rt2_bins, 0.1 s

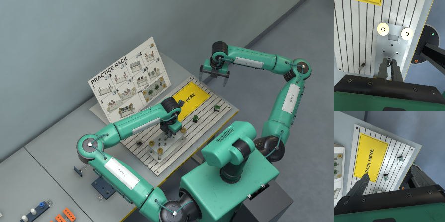R 513 -327 194, 1 1 -100, -76 -65 -1, 110. L 430 -5 113, -1 0 -100, -98 -17 1, 11. Base. Camera -269 593 1616, 44 -36 -82, -59 -81 4

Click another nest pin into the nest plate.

0 128 128 128 128 128 128 0 128 128 124 128 128 128 255 128 128 128
